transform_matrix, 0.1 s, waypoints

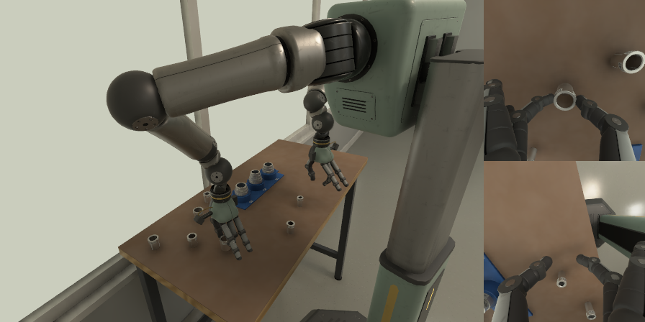R 284 -97 86, -2 0 -100, -100 0 2, 38, tips 0 -29 145, 23 103 129, 0 27 146, -23 103 129. L 296 353 54, -2 1 -100, 100 1 -2, 30, tips 0 25 145, 23 -96 135, 0 -22 146, -23 -88 140. Base. Camera -272 716 645, 71 -55 -44, -63 -77 -5
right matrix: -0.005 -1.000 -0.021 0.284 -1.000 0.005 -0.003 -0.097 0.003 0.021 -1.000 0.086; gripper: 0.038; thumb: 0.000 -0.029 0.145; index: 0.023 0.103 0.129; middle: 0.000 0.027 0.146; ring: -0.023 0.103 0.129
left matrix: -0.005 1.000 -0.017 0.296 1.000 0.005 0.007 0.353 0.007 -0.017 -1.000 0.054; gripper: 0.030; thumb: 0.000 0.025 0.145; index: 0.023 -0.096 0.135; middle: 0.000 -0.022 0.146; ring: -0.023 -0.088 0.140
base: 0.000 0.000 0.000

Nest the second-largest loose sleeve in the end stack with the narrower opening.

right matrix: -0.004 -1.000 -0.013 0.284 -1.000 0.004 -0.004 -0.097 0.004 0.013 -1.000 0.086; middle: 0.000 0.027 0.147; ring: -0.023 0.104 0.129
left matrix: -0.002 1.000 -0.019 0.317 1.000 0.002 0.002 0.317 0.002 -0.019 -1.000 0.104; gripper: 0.016; thumb: 0.000 0.016 0.142; index: 0.023 -0.089 0.140; middle: 0.000 -0.008 0.142; ring: -0.023 -0.090 0.140
